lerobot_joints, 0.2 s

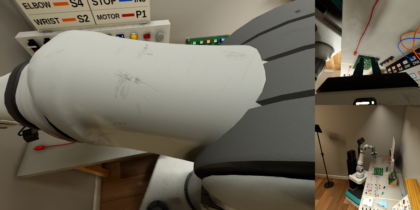R joints -97 12 101 -26 89 135, 111 406 136, 47 -28 -83, 53 85 1, 22. Torso joints 278. Base. Head 21 56. Camera -10 175 498, 52 20 -83, 36 -93 0
{"j1.pos": -96.6, "j2.pos": 11.7, "j3.pos": 101.5, "j4.pos": -25.9, "j5.pos": 89.0, "j6.pos": 134.6, "grip.pos": 20, "t1.pos": 278.4, "forward.pos": 0.0, "left.pos": 0.0, "turn_left.pos": 0.0, "pan.pos": 20.9, "tilt.pos": 55.9}

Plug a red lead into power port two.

{"j1.pos": -92.8, "j2.pos": 8.6, "j3.pos": 104.7, "j4.pos": -23.9, "j5.pos": 92.9, "j6.pos": 139.9, "grip.pos": 20, "t1.pos": 278.3, "forward.pos": 0.1, "left.pos": 0.1, "turn_left.pos": 0.0, "pan.pos": 20.9, "tilt.pos": 55.9}
